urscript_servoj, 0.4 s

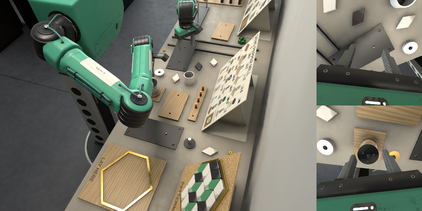R joints 74 18 -102 130 -117 87 -84, 324 -7 105, 6 2 -100, 30 -95 0, 60. L joints 71 61 -89 130 72 -84 30, 418 250 131, 0 0 -100, -64 -77 0, 61. Torso joints 775. Base. Camera 764 -790 975, -31 57 -77, 92 37 -10
servoj([1.2849, 0.3226, -1.7882, 2.2669, -2.0471, 1.5216, -1.4609]) # right
rq_move(117) # right
servoj([1.2358, 1.0560, -1.5531, 2.2715, 1.2635, -1.4683, 0.5306]) # left
rq_move(114) # left
set_torso([0.775])
set_base([0.000, 0.000, 0.0000])

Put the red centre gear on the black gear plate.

servoj([1.3257, 0.4569, -1.7311, 2.2636, -1.9936, 1.5341, -1.3992]) # right
servoj([1.2362, 1.0550, -1.5530, 2.2714, 1.2638, -1.4690, 0.5314]) # left
set_base([0.000, 0.000, 0.0001])
